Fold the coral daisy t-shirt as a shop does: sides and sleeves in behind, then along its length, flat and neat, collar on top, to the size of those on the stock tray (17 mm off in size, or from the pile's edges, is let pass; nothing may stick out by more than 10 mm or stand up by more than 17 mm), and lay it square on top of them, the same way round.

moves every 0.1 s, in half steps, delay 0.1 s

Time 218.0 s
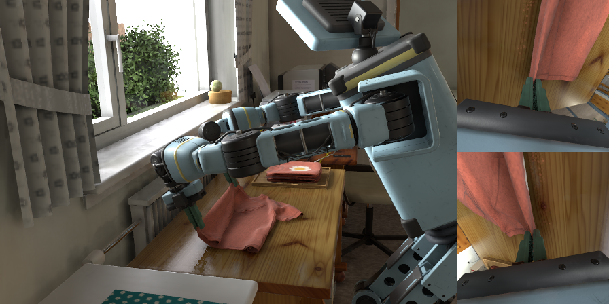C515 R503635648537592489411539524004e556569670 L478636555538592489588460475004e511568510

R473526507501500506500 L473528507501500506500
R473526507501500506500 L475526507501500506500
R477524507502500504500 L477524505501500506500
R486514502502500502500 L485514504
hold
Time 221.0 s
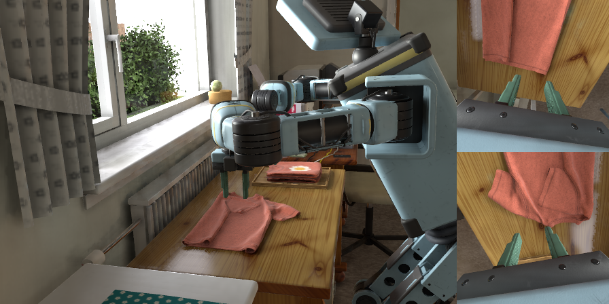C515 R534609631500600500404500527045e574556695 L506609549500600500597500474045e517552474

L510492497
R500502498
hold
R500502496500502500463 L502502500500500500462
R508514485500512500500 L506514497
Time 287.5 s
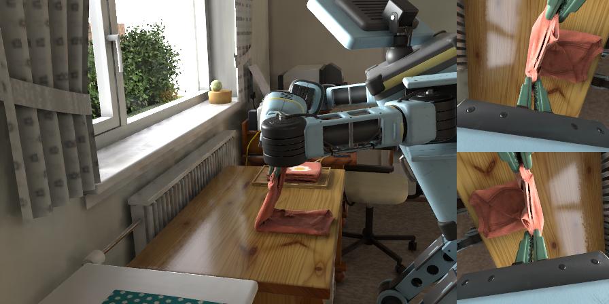C515 R543603603473596494408476532005e584563677 L533603576482596520592524469007e532556489

R467500510 L467500508 B483500500
R467500508 L467500508 B483500500
R467500508 L467500510 B483500500
R467500508e495490495 L467500510 B482500500
R467498510 L467500510 B482500500
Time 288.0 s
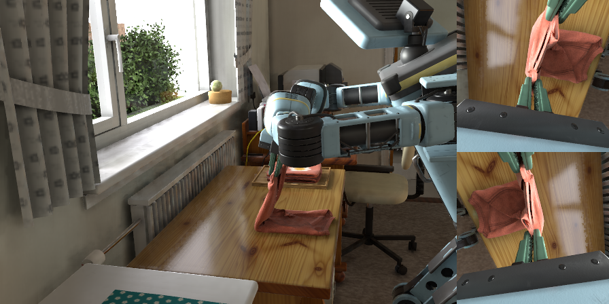C515 R543603603473596494408476532005e592563673 L533603576482596520592523469007e541557488

R467498508 L467498508 B482500500
R467500508 L467498508 B483500500
R467500508 L467500508 B483500500
R467500508 L467500510 B483500500
R469500508 L469500510 B483500500
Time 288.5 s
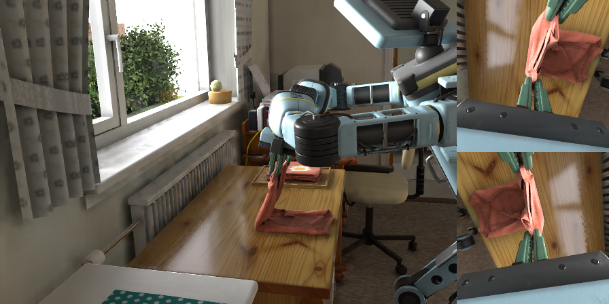C515 R544603603473596494408476532005e600561669 L533603576482596520592523469007e550557489

R469500508 L469500508 B483500500
R469500508 L469500508 B484500500
R469500508 L469500508e498492514 B484500500
R469498508 L471500509 B485500500
R471500507 L471498507 B485500500
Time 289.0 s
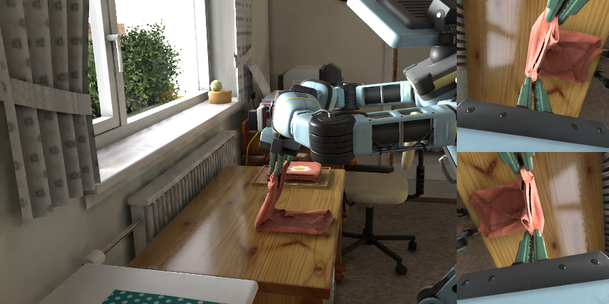C515 R544603603473596494408476532005e607561664 L533603576482596520592523469007e558556490

R473500507 L473500507 B486500500
R473500507 L473500507 B486500500
R475498507 L475500507 B487500500
R477500505 L475500507 B487500500
R477500505 L477500507 B488500500
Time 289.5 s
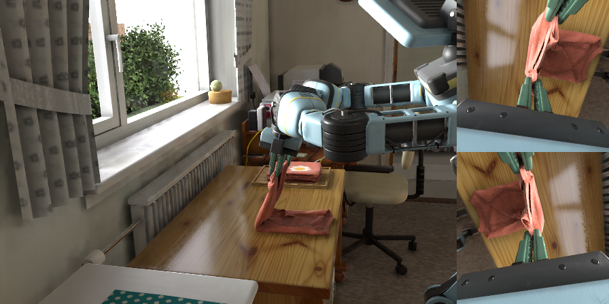C515 R544603603473596494408476532005e612560660 L533603576482596520592523469007e565556491

R477500505 L479500506 B489500500
R479498506 L481498506 B490500500
R481500506 L481498506 B491500500
R483500504 L483500504 B491500500
R485500504 L485500504 B492500500
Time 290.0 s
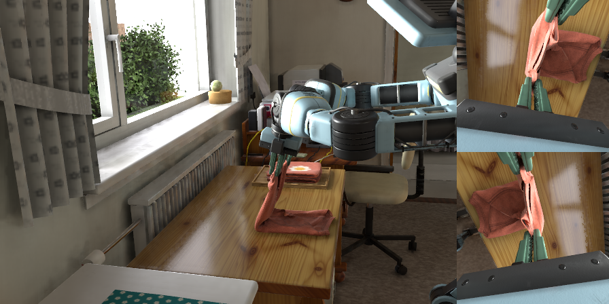C515 R544603603473596494408476532005e616560656 L533603576483596520592523469007e571556493

R488500503 L486500502 B493500500
R488500503 L488500503 B494500500
R490500503 L490500503 B495500500
R492500503 L494500503 B496500500
R494500501 L494500503 B497500500
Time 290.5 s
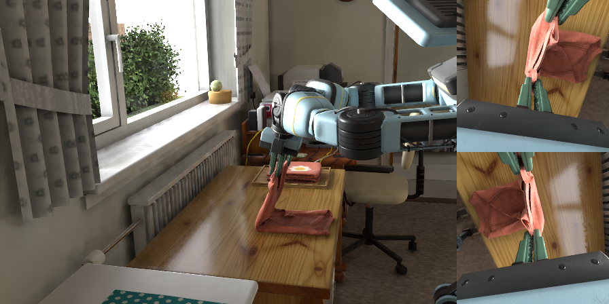C515 R544603603473596495408476532005e619560653 L533603576482596520592523469007e574556495

R496500502 L496500502 B498500500
L496500500
R498500500
hold
L500500500
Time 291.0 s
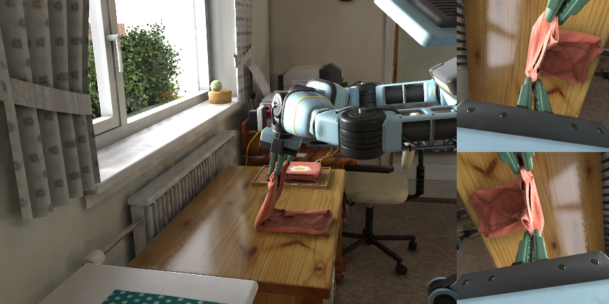C515 R544603603473596494408476532005e619560652 L533603576482596520592523469007e575556495

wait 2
R517506496502500504500 L517506496502500504500
R535512492503500508500 L535512494505498511500
R546520489505500513500 L546520489507498513500
R548526490505500513500 L548524488505500513500
R546532489505500513500 L546532485503500512500
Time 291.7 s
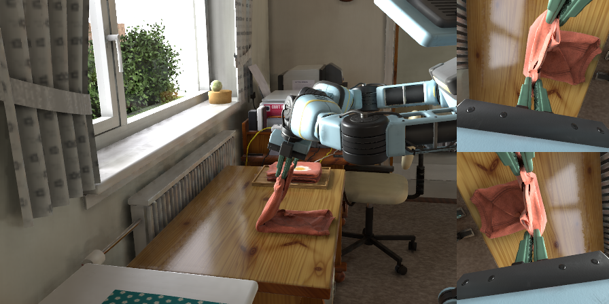C515 R550605601467594497410470532004e622562656 L539605574476594523591530470007e575558489

R542534489505500513500 L546534487505500513500
R542538489505500513500 L544538487505500513500
R540538489505500513500 L540540489505500513500
R535542490505500513500 L537544490505500513500
R531544492505500513500 L535546490505502513500
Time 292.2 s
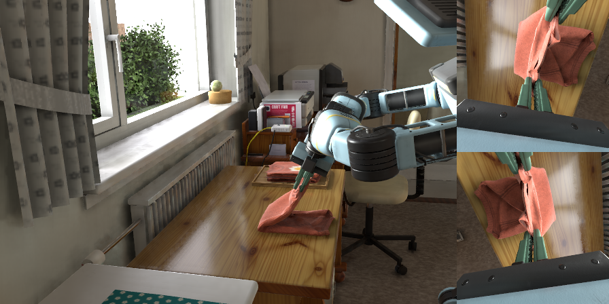C515 R561614598456590501414458530004e627569662 L551614571465590526586542472007e577564480

R529548491505500513500 L531548490505500513500e508526485
R527548493505500513500e514526504 L527548491505500513500
R523548495503500512500e514526504 L523546495503500512500
R517546494503500512500 L519546494503500512500
R515542496503500510500 L515544496503500510500
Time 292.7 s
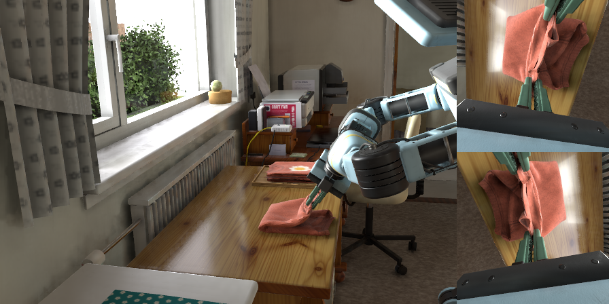C515 R569627596446584504420447528004e631576663 L559627569454584530580553473007e579572476

R508532497503500510500 L509534495503500508500
R504520500 L506518499
R502508500
L500500502
hold
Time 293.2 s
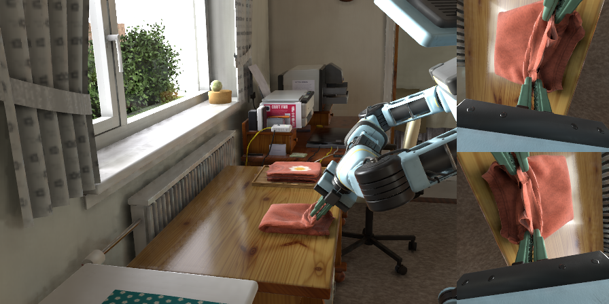C515 R571634595441580506424441527004e633582662 L561634568449580531577559474006e581577475

hold
R500510500503500506500 L498512500503500506500
R500520500505500513500 L496522500505500513500
R500524502505500513500 L494528499504500515500
R500520502505500513514 L494524501505500513510
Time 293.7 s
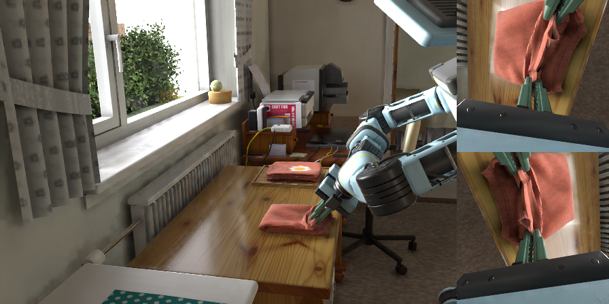C515 R571637595436577508427437526004e634584662 L561637568445577533573563476006e582580475

R502514500503500508511
R502504500 L498504500
R500498500500500500495 L498498500500500502500
R498498500500500500492
hold
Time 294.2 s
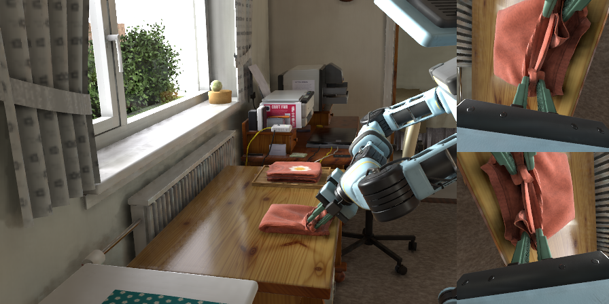C515 R571639595433574509430433525007e635586661 L560639568441573534570567476016e583583475

R500500500500500500509
hold
hold
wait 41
R500500500500500500513 L500500500500500500512
R502496500 L502496500
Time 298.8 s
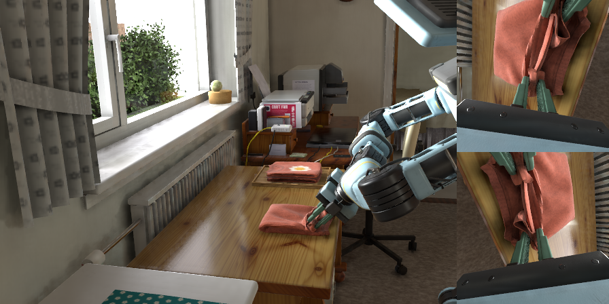C515 R571639595433574509430433524015e635586661 L560639568441573534570567476016e583583475

R504492498500500500515 L504492498500500500515
R510488497 L510488497
R517486496500500500503 L517486494
R519486496 L519486494
R519484496500500500503 L519484494500500500506
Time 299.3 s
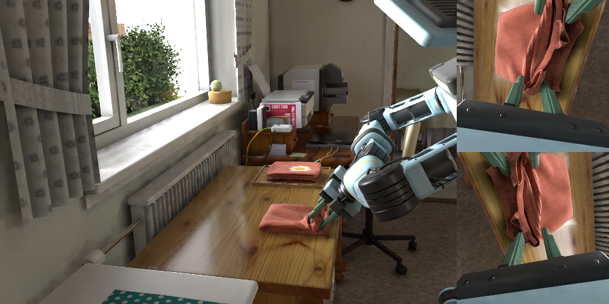C515 R574636595433574509430433525034e635586662 L563637567441573534570567477031e583582474

R519478496499498494500e495482507 L519478494499498494500
R517474496497496490503 L519472494497498490500
R516470498497496488500 L517470494495498487503e490472503
R514472498496496485504 L515470494494498485507
R498472502494496479500 L502470498492498479500
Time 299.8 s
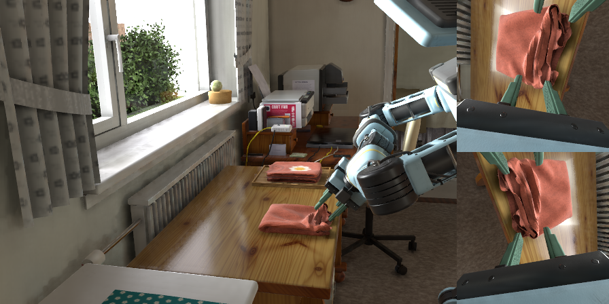C515 R578630594438578506425439524043e634582664 L567630565446578532575561476044e582579473

R483474508491498471504 L488474501491498471504
R475472509492498467500 L479472504492498467500
R475472509492498467504 L477472505492498467504
R477472507492498467500 L479472506490498469500
R477472509490498467504 L479472504490498469504
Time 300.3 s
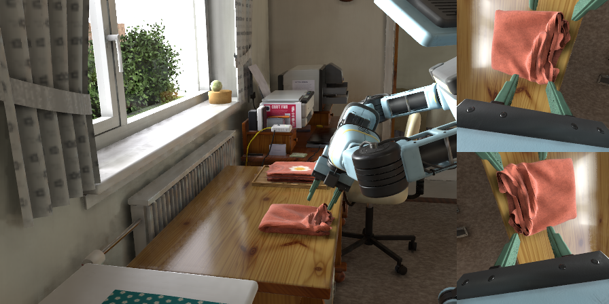C515 R574622596462592498411463526052e631573665 L564623566469592524589537474052e579570476

R475472507490498469500 L479470504492498467500
R475472507492498469504 L479472504492498467504
R475472509492500469500 L479472504490498469500
R477474507491500471500 L481474504491498471500
R487484505494498481500 L490482503494500481500
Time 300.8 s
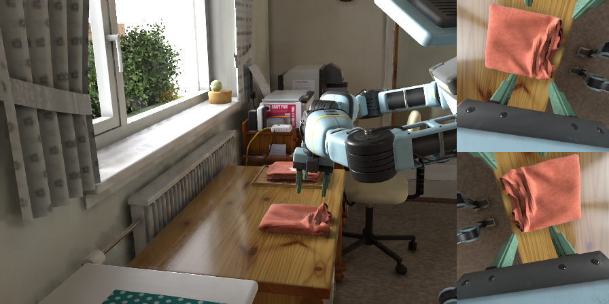C515 R567615598490599489404494527060e626568660 L558615567498599515596506474060e576565483

R496492502
L500500500500500500500
R500500500
hold
hold
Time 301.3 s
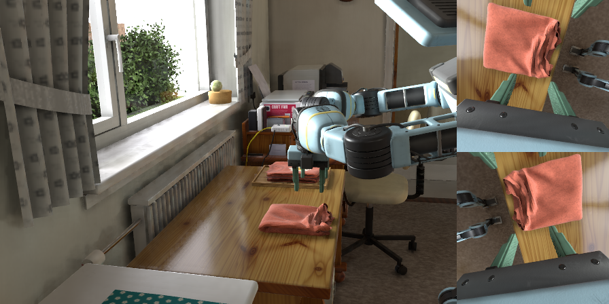C515 R566613598496599487403500526060e624566658 L557613567504599513596500473060e576563486

R500502500
hold
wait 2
R484526500500500500464 L487526507502500500460
R468552500498502500487e492516481 L476552515502500498481e502518516
R462564499496502500500 L472564519502500498500
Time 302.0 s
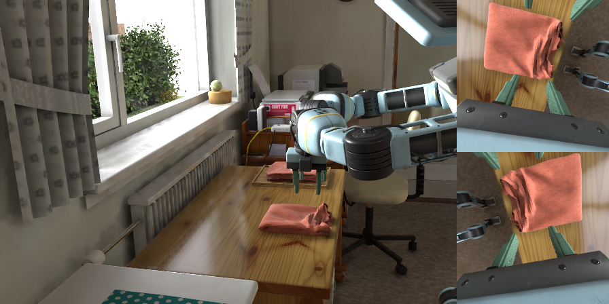C515 R564617598496599487403500526050e624567657 L556617568504599514596500473044e576564487

R462560499496500502523 L467560520504500500522
R464562500 L472562519504500500500
R464558498498500502500 L472558517
R476548497 L483546510502500500500
R490536499 L493534505
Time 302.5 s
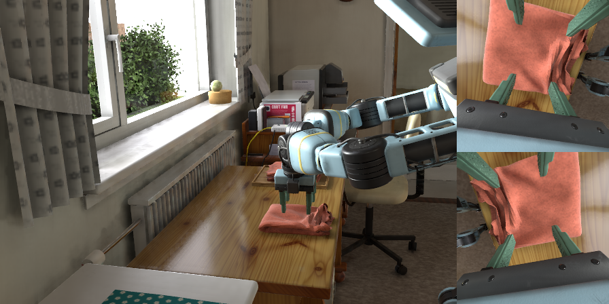C515 R554634598496599484404501527070e621574649 L548633573505599516596500473062e578572494

R500530498 L500530502
R500528498 L502530502
R500530498 L502530502
R500528498 L502528502
R500516498 L500516502
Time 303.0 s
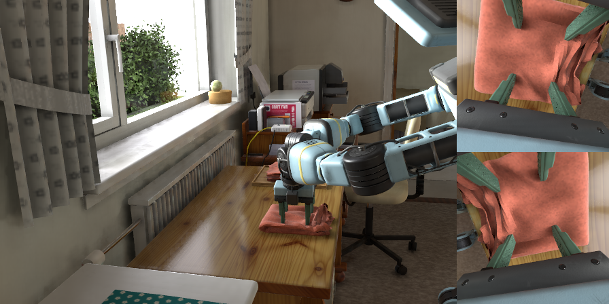C515 R554642598496599484404500527070e621578647 L548642574505598517596500473062e579576496

L500506500
R500502500 L500502500
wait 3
R500502500 L500502500
R500504500 L500504500
L500508502
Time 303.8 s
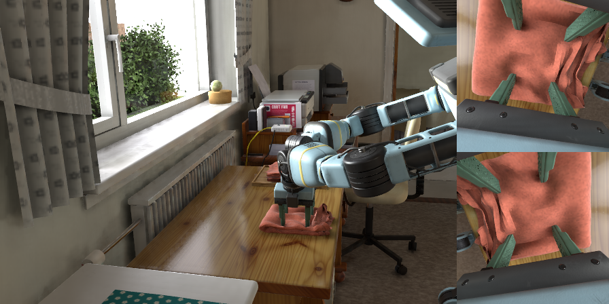C515 R554643598495599484404500527070e621579646 L548643574504598517596500473062e580577497

R500504498 L500508502
R500506498 L500508502
hold
R500504500 L500506500
R498504500
hold
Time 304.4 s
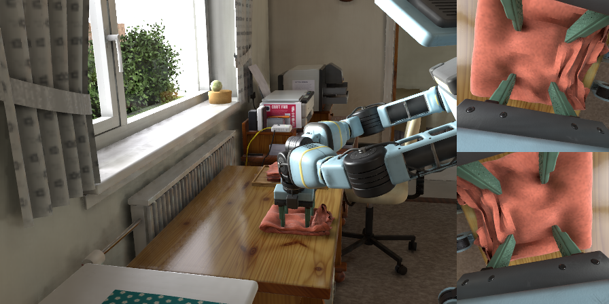C515 R554644597495599484404500527070e621580646 L548644574504598517596500473062e580578497

R500504498
hold
R500504500
hold
R502504500 L504506500
R506504499498500500500 L508506499
R513504495 L512504497500500498500
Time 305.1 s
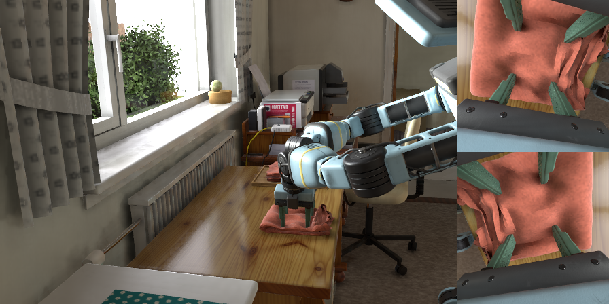C515 R554644597495599484404500527070e621580646 L549644574504598517596500473062e580578497

R519504494 L519504494
R523504495 L523506493
R525504495 L525506493
R527504495 L527504493
R529504493 L529504491
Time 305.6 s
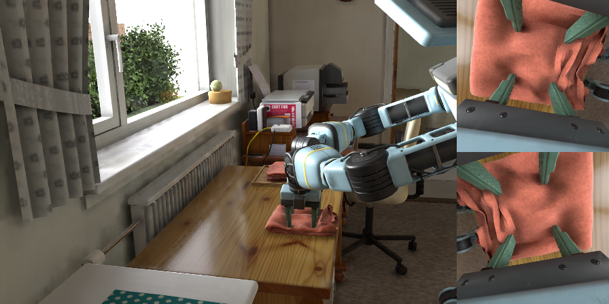C515 R559644596495598483404499527070e624581649 L553644573504598517596500473062e580579494

R531504494 L531506492
R531504494 L531506492
R527504495 L527506493
R523504495 L525506493
R521504494 L521506492
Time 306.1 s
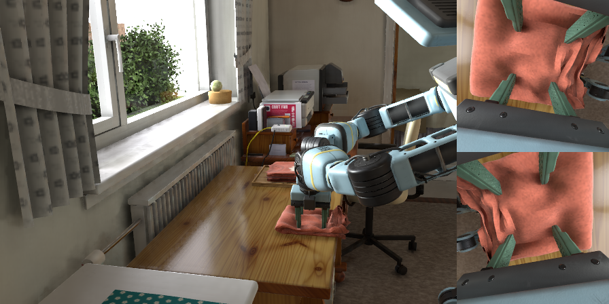C515 R566644594495598483404499527070e626582653 L560644571504598517596500474062e580580489

R517504496 L517506494
R510504499 L512506497
R506504501
hold
R502504500
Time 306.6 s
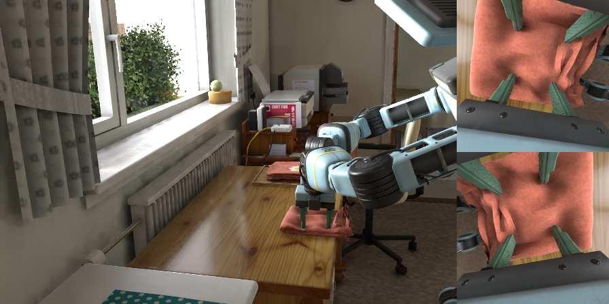C515 R569644593495598483404499527070e628583654 L563644570504598517596500474063e581580487

hold
R502496500500500498490 L502496498500500498490
R502480502500500498490 L502480498500500498490
R500466504500498498506 L500468498498500500511
R500460504 L498460498
R497458506498500500510 L495458495500500498512
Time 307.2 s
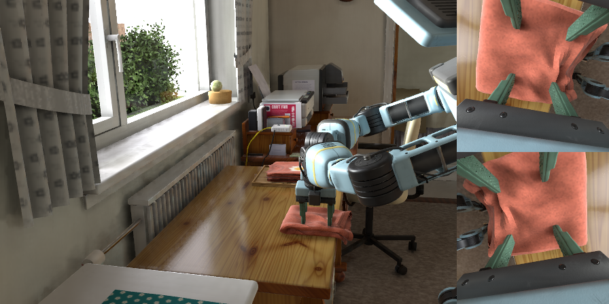C515 R569639594496598483403500526074e627581655 L563640570505599516596500473066e580579487

R493454511 L487454494
R488450515500500500508 L481450494500500500511
R488450515 L479450493
R486450514500500500509 L479450493500500500512
R486452516 L479452493
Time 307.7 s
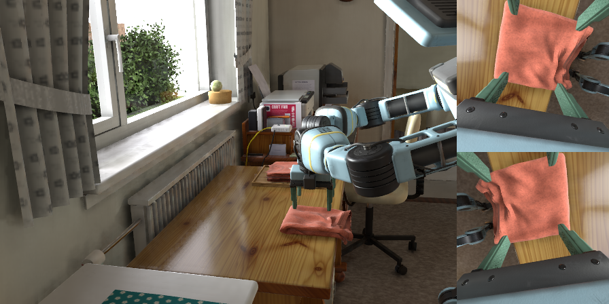C515 R567626597496598483403500526098e626576657 L559627568505598517596499474095e578573485

R490462513 L484462496e494474499
L492482497
L498496500
hold
hold
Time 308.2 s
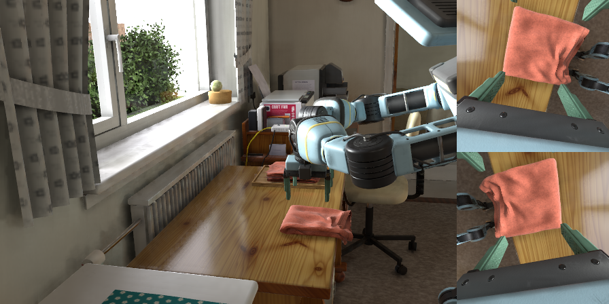C515 R565620599496598483403501526100e626572658 L556620567505598517596499474100e577568485

R485518490500500500460 L486518502500500500460
R468536482500500500460 L473538503500500500460
R462546477502500500460 L467548504500500500460
R462544477502500500460 L465544504500500502460
R464544478500502500465e479508457 L467544504500500502471
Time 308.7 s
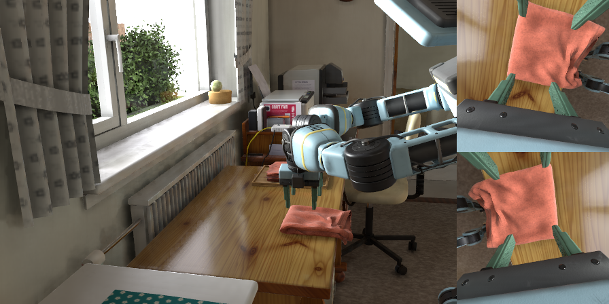C515 R559628595496599483403501526063e623574652 L551628568505598517596499474058e578571488

R466544482 L469544504
R477536489 L479538504
R493530495 L494530501
R500528500 L500528500
R500528500 L500528500
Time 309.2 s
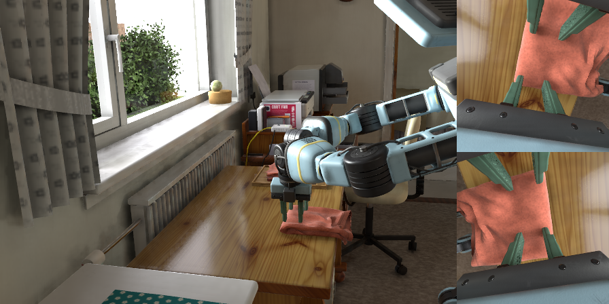C515 R553638592496599483404501527035e619577643 L546638569505599516596499473036e579576492

R500530500 L500528500
R500526500 L500528500
R500516500 L500516500
hold
L500502500
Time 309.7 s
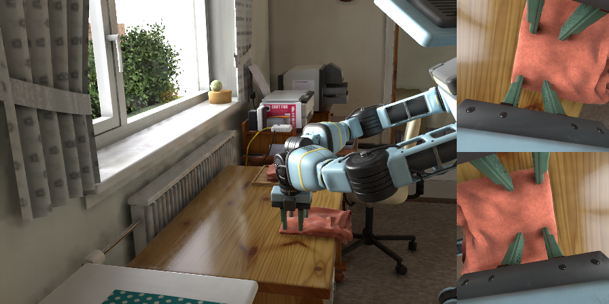C515 R553643592496598483404501527035e620580642 L546644569505599516596500473036e580579493

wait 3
R500504500
R500508500 L500506502
R500510500 L500510502
R500510500 L502510502
L502510502
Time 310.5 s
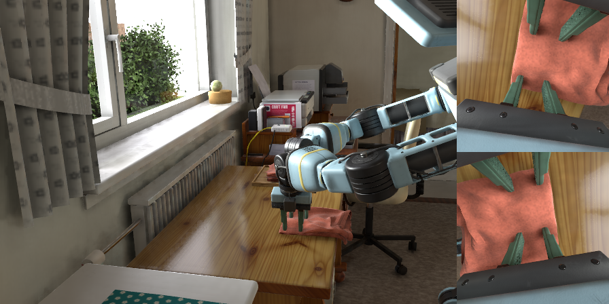C515 R553644592496598483404501527035e620580641 L546645569505599517596500474036e580579494

R500510500 L500512502
R500512500 L500512500
L500512500
R500512500 L500514500
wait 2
R500510500500500500483 L500510500500500500482
R500498500 L500498500
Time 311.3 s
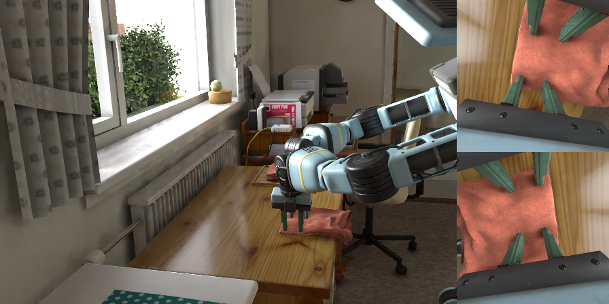C515 R553644592496598483404501527035e620581641 L546645569504598517596500473036e580580494

R500484500502498502504 L500482500
R498474500 L500470500500500498514
R500470504 L502464504
R505476523 L503474523
R511488544 L507488543
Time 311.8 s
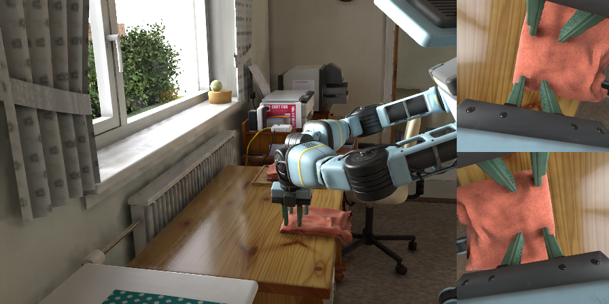C515 R553640592495599484403500526036e620579643 L546640569505598517596500473035e579577493

R514494554 L510494552
R514498550 L508496549
R508506531 L505506529
R503518510 L503520510
R500526500 L500526500
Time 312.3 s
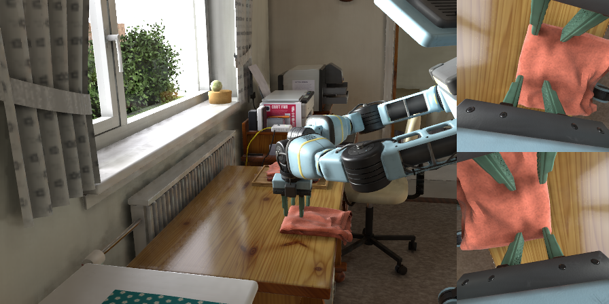C515 R556638603495599484403499526036e624579652 L548638581505598517596500473036e580577503

R500526498 L500526500
R500526500 L500524500
R500522500 L500524500
R500516500
L500508498
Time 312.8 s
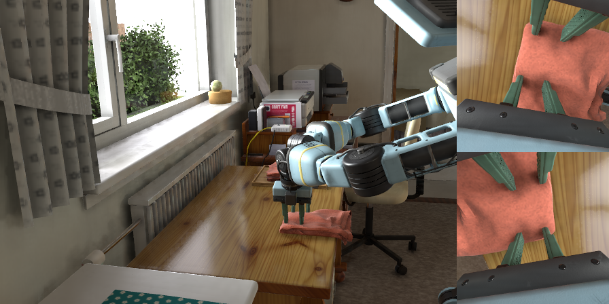C515 R556644604495599484403500526036e625581651 L548644581505598517596500473036e581580504

hold
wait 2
R500508500 L500510498
R500510498 L500512500
R500510498 L500512500
R500512498 L500514498
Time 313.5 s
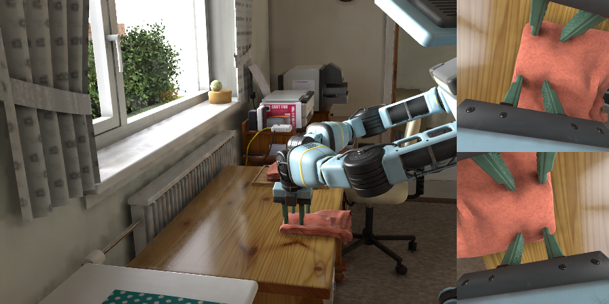C515 R556645603495599484403499526036e625582650 L548645581505598517596500473036e582580505

hold
R500512498 L500514500
R500514498
hold
L500516500
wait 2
R500496498498500498486 L500498496500500500487
